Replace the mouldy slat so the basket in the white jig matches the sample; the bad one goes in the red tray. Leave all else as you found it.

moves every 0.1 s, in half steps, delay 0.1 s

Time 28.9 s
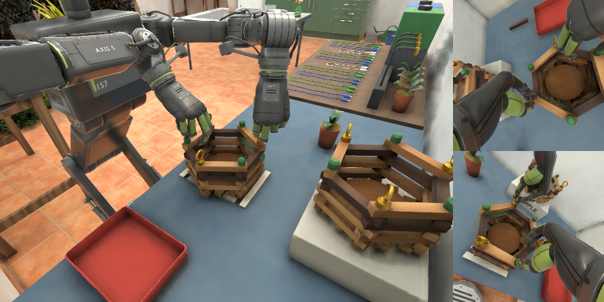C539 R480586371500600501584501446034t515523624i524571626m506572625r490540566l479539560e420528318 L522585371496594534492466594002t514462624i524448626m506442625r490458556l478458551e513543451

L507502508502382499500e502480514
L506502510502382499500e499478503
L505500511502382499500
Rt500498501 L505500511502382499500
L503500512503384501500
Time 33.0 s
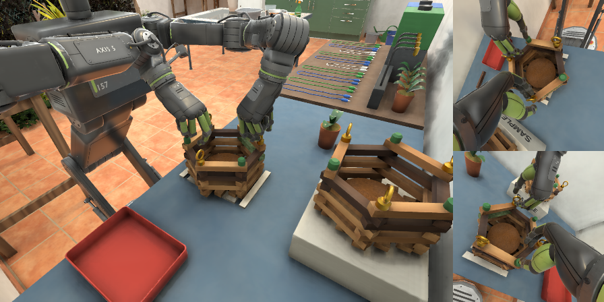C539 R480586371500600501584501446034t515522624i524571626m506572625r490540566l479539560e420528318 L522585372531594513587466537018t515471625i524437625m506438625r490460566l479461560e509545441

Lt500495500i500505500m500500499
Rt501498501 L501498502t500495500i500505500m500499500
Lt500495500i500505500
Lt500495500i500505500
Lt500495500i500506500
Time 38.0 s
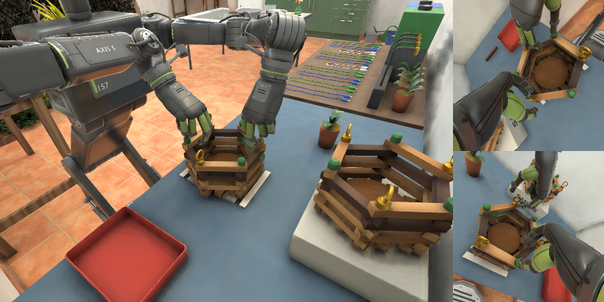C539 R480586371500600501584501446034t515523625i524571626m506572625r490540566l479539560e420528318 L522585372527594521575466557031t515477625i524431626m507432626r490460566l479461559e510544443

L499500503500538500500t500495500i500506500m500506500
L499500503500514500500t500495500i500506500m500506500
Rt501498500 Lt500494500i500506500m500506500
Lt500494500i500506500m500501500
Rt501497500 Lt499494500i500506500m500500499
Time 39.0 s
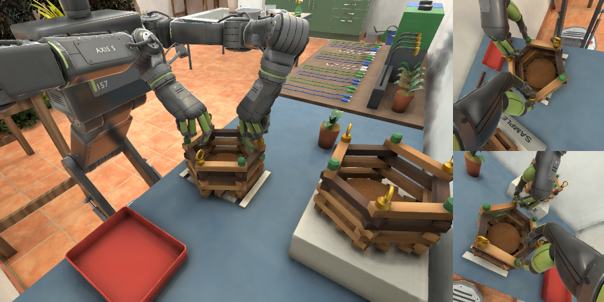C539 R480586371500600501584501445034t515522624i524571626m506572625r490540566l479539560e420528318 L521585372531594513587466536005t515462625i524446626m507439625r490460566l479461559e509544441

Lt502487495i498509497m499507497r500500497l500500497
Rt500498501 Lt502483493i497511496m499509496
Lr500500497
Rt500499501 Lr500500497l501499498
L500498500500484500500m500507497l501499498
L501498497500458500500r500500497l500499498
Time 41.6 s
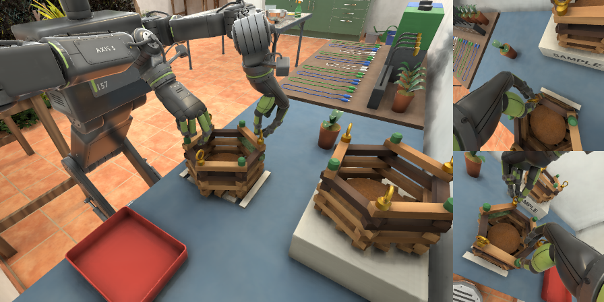C539 R480586371500600501584501446034t515523624i524571626m506572625r490540566l479539560e420528318 L523585373469594487414466463014t515467624i523442625m507435624r490457556l478459551e510536446

Lt500521500i500479500m499484501r500501504l501502505
Lt500512500m500493500r500503504
L498498501t500502501r500502504l500500502
Lm500501500l500500502
L500498500500516500500t500499500
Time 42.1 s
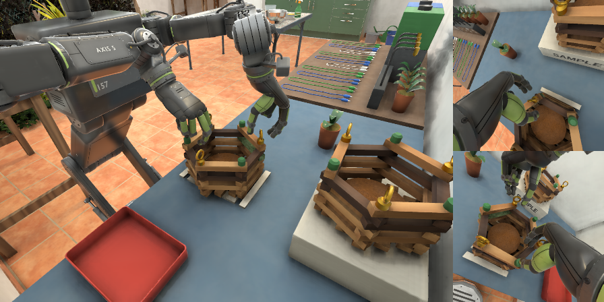C539 R480586371500600501584501446034t515522624i524571626m506572625r490540566l479539560e420528318 L522585373468594487414466463050t515486625i523421625m507421625r490461563l478461556e510536446

L499498498500540500500r500500502l500500502
L498500496500570500500
L498500494500596500500r500499501l500500502e507502523
L498498494498610501500r500499501
L496496495498616501500l501500501
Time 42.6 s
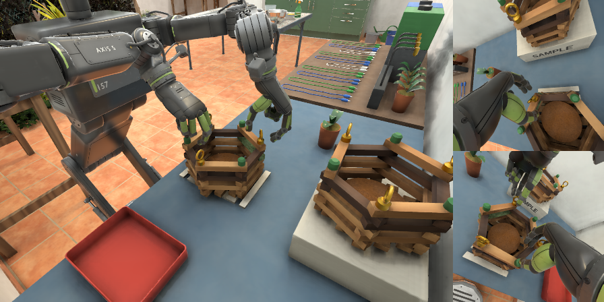C539 R480586371500600501584501446034t515523624i524571626m506572625r490540566l479539560e420528318 L522585372467594511411465530049t515486624i523421625m507421625r490460565l478461559e512538451

L496498495498616501500
L494498496497614499500e504514509
L492498497497614499500
L491498499500616500500
Rt501498501 L492500501500616500500t500495500i500505500m500505500
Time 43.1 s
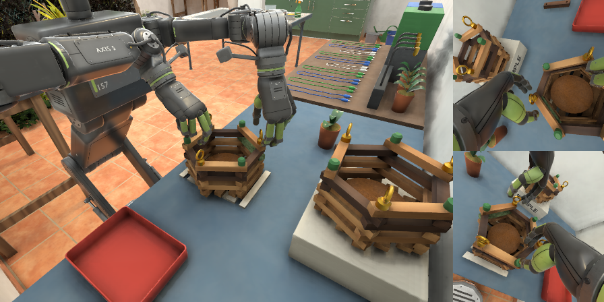C539 R480586371500600501584501445034t515522624i524571626m506572625r490540566l479539560e420528318 L522585372495594534486465593049t515486624i523421625m507421625r490460566l479461559e513542452

L492498501497616499500e494510474
L491498504497616499500t500495500i500505500m500505500e492504469
L493498505500616500500t500496500i500505500m500505500e486504465
L496500506500604500500t500497500i500505500m500505500e487506462
Rt502497500 L497496503500584500500t500497500i500505500m500505500
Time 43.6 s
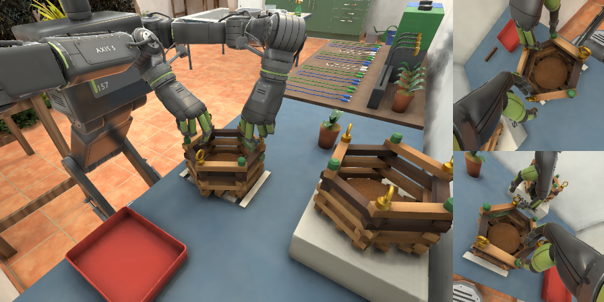C539 R480586371500600501584501446034t515523625i524571626m506572625r490540566l479539560e420528318 L522585372527594520575466557035t515479624i523429625m506429625r490460566l479461559e510544444

Rt501497500 L497498503500554500500t500496500i500505500m500505500
L497500503500524500500i500505500m500505500
Lt500496500i500505500m500505500
Lt500496500i500505500m500505500
Rt501498501 Lt500496500i500505500m500505500
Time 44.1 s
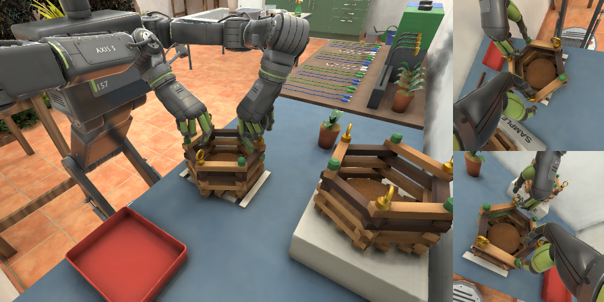C539 R480586371500600501584501446034t515522624i524571626m506572625r490540566l479539560e420528318 L521585372531594513587466536022t515474624i523437625m506437625r490460566l479461559e509544441

Lt500496500i500505500m500505500
Lt500496500i500505500m500501500
Lt500496500i500505500m500499500
Lt500496500i500506500
Rt501498501 Lt500495500i500506500
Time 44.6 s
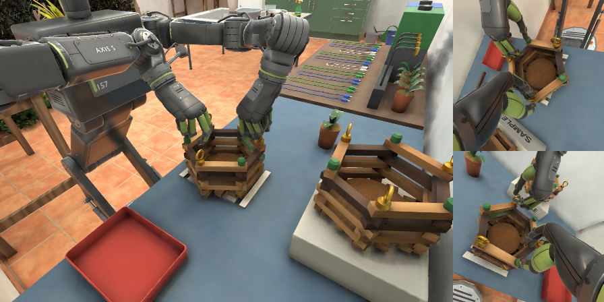C539 R480586371500600501584501446034t515523624i524571626m506572625r490540566l479539560e420528318 L521585372531594513587466536011t515468624i524445626m507438626r490460566l479461559e509544441

Lt500495500
Lt499495500i500501499
Lt499495500
L501500502500484500500t500495498i499506498m500504498
L502500499500460500500t502490496i498510497m499507497r500500497l500500498
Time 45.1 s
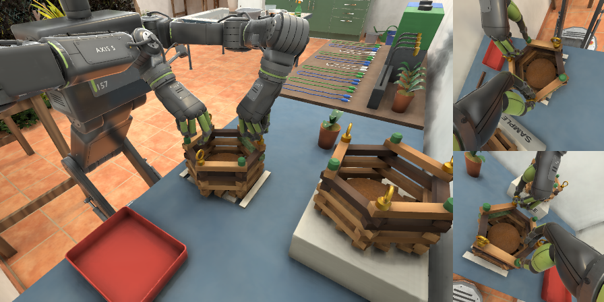C539 R480586371500600501584501446034t515523624i524571626m506572625r490540566l479539560e420528318 L521585372530594515585466541005t514463625i524447626m507438625r490460566l479461559e509545442

L501498497500430500500t503485493i497512496m499509496e509496522
L506498498500404500500i497510496r500500497l501500497
L508496499500388500500r500500497
L508496499501384497500t504485495r500500497l501499498e510488535
Rt500497501 L509498501501384497500r500500497l500500498e508480529
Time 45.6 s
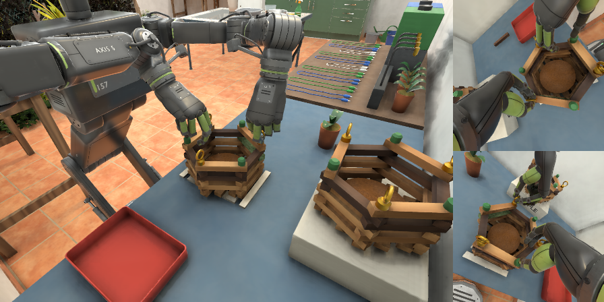C539 R480586371500600501584501446034t515523624i524571626m506572625r490540566l479539560e420528318 L522585372508594534522465591003t514462623i524449626m506440625r490460561l479461556e512543449

L510496503500382500500
L509496505500382500500r500500497l500500498
L507498508501382497500
Rt500498500 L508498510502382499500
Rt500498500 L506498510502382499500r500499498l500499498e494478491
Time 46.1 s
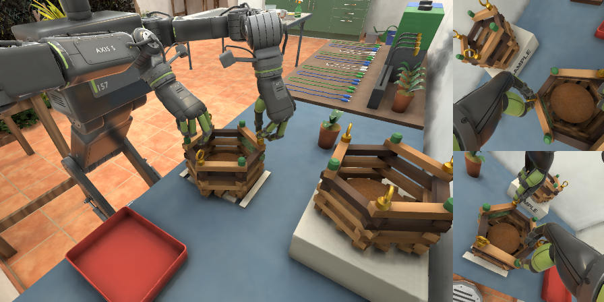C539 R480586371500600501584501446034t515522625i524571626m506572625r490540566l479539560e420528318 L522585372473594522428466561003t515462624i524449626m506440625r491460558l479460553e513539453

L505498511502384499500
L503498512502384499500
L500496511502394499500t503487495i498508497m500505498r499498499l500499499
L499496509502416499500t502490496i498506498m500504499
L500496504500446500500t501494498i499503499m500502499r500499500e493492483
